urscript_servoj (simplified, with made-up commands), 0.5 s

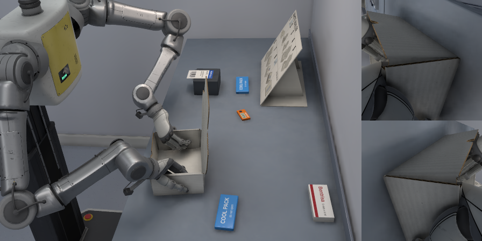R joints 1 36 -26 124 42 -55 -81, 534 -206 29, 75 -1 -66, -15 97 -18, 6, tips 17 39 133, 24 62 134, 6 60 134, -11 60 130. L joints 69 35 -121 120 -13 -67 46, 493 27 30, 70 24 -67, -16 97 18, 7, tips 17 -39 132, 24 -63 133, 6 -61 133, -12 -63 132. Torso joints 832. Base. Camera 771 -1215 988, -18 81 -56, 98 17 -8
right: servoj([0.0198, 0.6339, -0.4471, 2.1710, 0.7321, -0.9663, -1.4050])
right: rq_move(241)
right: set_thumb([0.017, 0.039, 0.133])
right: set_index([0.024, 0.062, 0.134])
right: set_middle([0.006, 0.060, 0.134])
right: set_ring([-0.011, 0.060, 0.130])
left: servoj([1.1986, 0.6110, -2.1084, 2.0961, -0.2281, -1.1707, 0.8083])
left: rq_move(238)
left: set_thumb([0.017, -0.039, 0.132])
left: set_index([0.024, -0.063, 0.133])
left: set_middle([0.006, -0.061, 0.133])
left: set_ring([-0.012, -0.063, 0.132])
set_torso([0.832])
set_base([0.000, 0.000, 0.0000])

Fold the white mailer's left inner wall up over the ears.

right: servoj([0.0025, 0.6242, -0.4504, 2.1695, 0.7194, -0.9180, -1.4380])
right: rq_move(255)
right: set_thumb([0.018, 0.051, 0.129])
right: set_index([0.023, 0.058, 0.132])
right: set_middle([0.006, 0.059, 0.133])
left: servoj([1.1840, 0.6118, -2.1195, 2.0824, -0.2888, -1.1933, 0.7994])
left: rq_move(255)
left: set_thumb([0.018, -0.051, 0.129])
left: set_index([0.024, -0.061, 0.132])
left: set_middle([0.006, -0.060, 0.132])
left: set_ring([-0.012, -0.062, 0.132])
set_torso([0.831])
set_base([0.000, 0.000, -0.0004])
